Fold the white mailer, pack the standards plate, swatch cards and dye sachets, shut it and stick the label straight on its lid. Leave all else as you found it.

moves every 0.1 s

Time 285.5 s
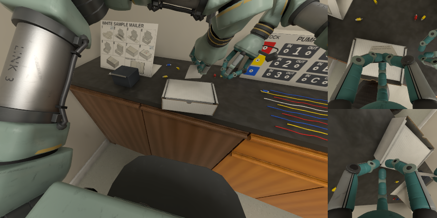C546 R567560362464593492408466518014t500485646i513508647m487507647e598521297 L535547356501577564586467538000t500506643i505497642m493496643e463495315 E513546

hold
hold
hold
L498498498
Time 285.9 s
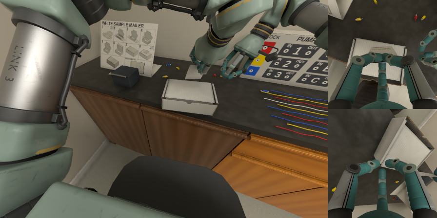C546 R567560362464593492408466518014t500485646i513508647m487507647e598521297 L535547356501577564586467538000t500506643i505497642m493496643e463495315 E513546

hold
hold
L498499499
hold
hold
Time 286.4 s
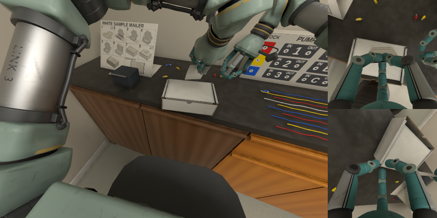C546 R567560362464593492408466518014t500485646i513508647m487507647e598521297 L534547356501577564586467538000t500506643i505497642m493496643e462495315 E513546

R498499498500501500500 L499503499504506501500
R498500498 L500507498507513501500
L500513497509517502500
L500515496508516502500
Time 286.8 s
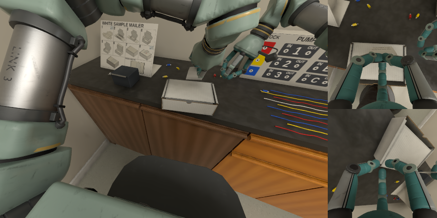C546 R567560362464593492408466519014t500485646i513508647m487507647e598521297 L535549356508573568590466526000t500506643i505497642m493496643e459496317 E513546

L499518494505510501500
R495500499499500499500 L498520490
R480504502499500494500 L497520486500501500500
R462509505498499488500 L496520483
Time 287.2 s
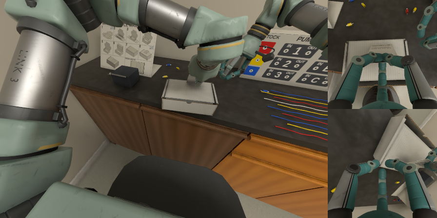C546 R565561362466594492407468519014t500485646i513508647m487507647e597521298 L535556353514570571593466516000t500506643i505497642m493496643e458498319 E513546

R447513507498498484500 L496520483
R446513507497499484500 L495522485
R461509504498499489500 L497523489
L498522491
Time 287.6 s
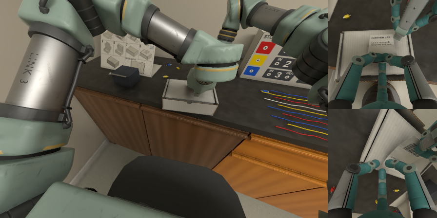C546 R548566365484598488403486518014t500485646i513508647m487507647e582519304 L534565348514570570593466516000t500506643i505497642m493496643e461500320 E513546

L500515494
L501507496
hold
hold
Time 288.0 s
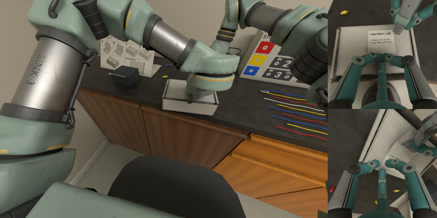C546 R548566365484598488403486518014t500485646i513508647m487507647e580519305 L534569347513570570593466516000t500506643i505497642m493496643e461502321 E513546

hold
hold
hold
R481504501499500494500
R465510504498500488500
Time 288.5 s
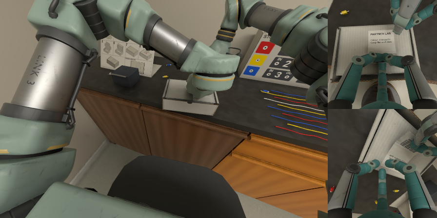C546 R547566365485598488403487518014t500485646i513508647m487507647e579519305 L534569347513570570593466516000t500506643i505497642m493496643e462502321 E513546

R457516504498499487500
R467518502499499491500
R483517500
R494515498500500499500
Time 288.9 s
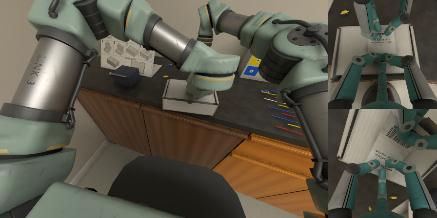C546 R536573366498599486402500517014t500485646i513508647m487507647e565521309 L534568347514570570593466516000t500506644i505497642m493496643e463502321 E513546

R500509498
hold
Rm497502502
Rt500499501m496502502
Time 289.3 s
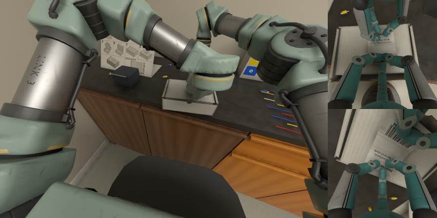C546 R535573367498599487402500518012t500486646i513508647m490507645e565522310 L534568347513570570593466516000t500506644i505497642m493496643e462503322 E513546

R500506498499500500500m495502503
hold
Rt500498502m494502504
Rm493502504
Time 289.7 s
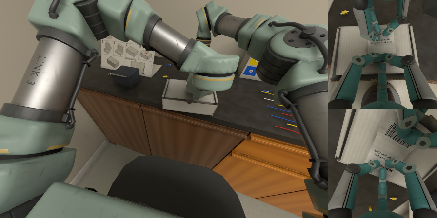C546 R535573367498599487402501518012t500486646i513508647m490507645e565522310 L534569347513570570593466516000t500506644i505497642m493496643e462503322 E513546

Rt500497502m493503504 Lt500491494i488508491m513508491
Rm492503504 Lt500503500i501500500m501501500
Rm491503504 Lt500511503i510495504m492496504
Lt500511503i511494504m491494504
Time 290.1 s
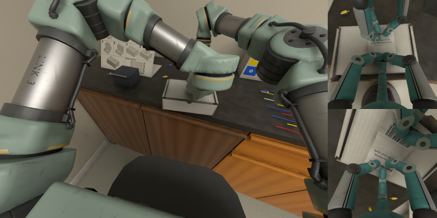C546 R535573367498599487402501518012t500486646i513508647m490507645e565522310 L534569347513570570593466516000t500509644i506497643m492496643e462503322 E513546

Rt500496502m490504505 Lm490494503
Lm493496502
Rm489504505 Lm495497501
Rm488504505 L500499500m497498501
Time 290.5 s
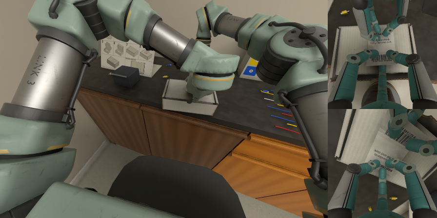C546 R535573367498599487402501518012t500486647i513508647m490507646e564522310 L534568347513570570593466516021t500518647i516491646m482490647e462503322 E513546

R500507498t500495502m488505505
Rm487505505 Lm500499501
Lm501500500
Rt500495501m486506505 Lm502500500
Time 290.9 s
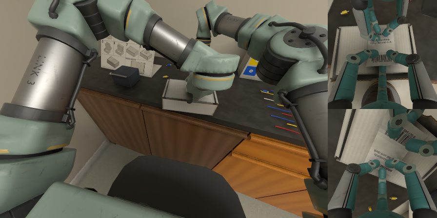C546 R535573367498599487402501518012t500485647i513508647m489506646e564522310 L534568347513570570593466516023t500518647i516491647m481489647e462503322 E513546

Rm486506505
Rm485507505 Lm502501500
Rt500496502 Lm502501500
Rm485508506 L501500500
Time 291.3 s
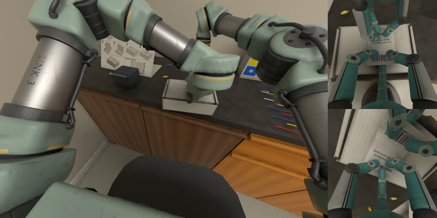C546 R535573367498599487402500518013t500484646i513508647m489506645e565522310 L534568347513570570593466516021t500518647i516491647m483490647e462503322 E513546

Rm484508506 L501500501m502500500
hold
Rm484508507
Rm483509507 Lm499500500
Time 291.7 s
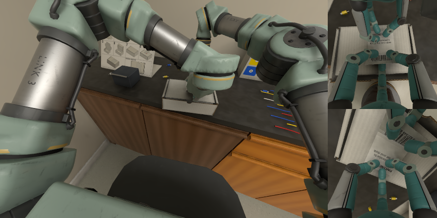C546 R535573367498599487402500518013t500485646i513508647m488506645e565522310 L535568348513570570593466516020t500518647i516491647m486491647e462503322 E513546

hold
Rt500496502
Rm482510507 L500500499m498500500
L500500497
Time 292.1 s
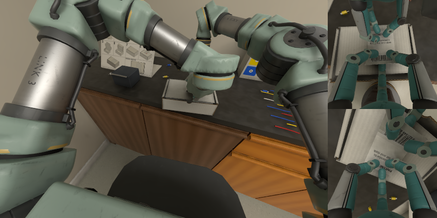C546 R535573367498599487402500518013t500484647i513508647m488506645e564522310 L534569348513570570593466516020t500518647i516491647m485491646e462503322 E513546

L499500495
Rm481511507 L499499494
L499499494
L499498493
